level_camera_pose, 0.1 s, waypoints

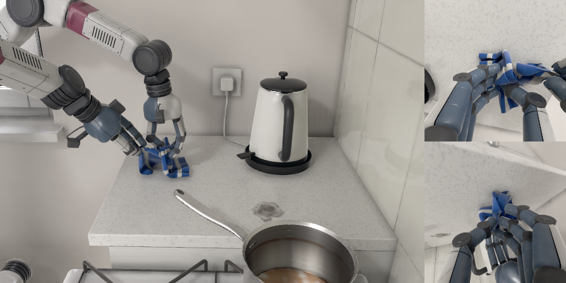R -186 418 877, 51 77 39, -39 -20 90, 0, tips 0 -6 146, 23 24 146, 0 12 148, -23 3 146. L -102 439 917, 14 99 -1, -99 14 2, 2, tips 0 14 144, 23 -2 145, 0 -6 148, -23 2 145. Camera 1416, 0 41 91, 100 0 0
R454605469551577539461480590000t500500500i500500500m500500500r500500500 L475610479514599499401514502002t500500500i500500500m500500500r500500500

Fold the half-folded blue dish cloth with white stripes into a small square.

R453605469551577539462479590000t500507497i500499500m500492497 L474610479514599499401514502000t500494498m500506497r500501500
